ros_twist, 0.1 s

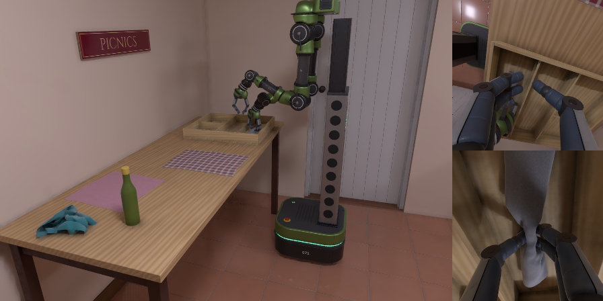R 432 -15 35, 1 1 -100, -100 10 -1, 0, tips 0 -3 143, 12 9 146, -12 9 147. L 464 173 212, 0 0 -100, 98 21 0, 13, tips 0 16 145, 12 -15 146, -12 -14 146. Base. Camera -200 2220 726, 33 -88 -34, -94 -34 -3

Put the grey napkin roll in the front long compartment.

right_twist: {linear: {x: 0.004, y: 0.000, z: 0.000}, angular: {x: 0.00, y: 0.00, z: 0.00}}
right_gripper: {position: 0.000}
right_thumb: {thumb_x: 0.000, thumb_y: -0.017, thumb_z: 0.014}
right_index: {index_x: 0.000, index_y: 0.019, index_z: 0.008}
right_middle: {middle_x: 0.000, middle_y: 0.022, middle_z: 0.011}
left_twist: {linear: {x: 0.000, y: 0.000, z: 0.000}, angular: {x: 0.00, y: 0.00, z: 0.00}}
left_gripper: {position: 0.014}
left_thumb: {thumb_x: 0.000, thumb_y: 0.000, thumb_z: 0.000}
left_index: {index_x: 0.000, index_y: 0.000, index_z: 0.000}
left_middle: {middle_x: 0.000, middle_y: 0.000, middle_z: 0.000}
cmd_vel: {linear: {x: 0.000, y: 0.000}, angular: {z: 0.00}}
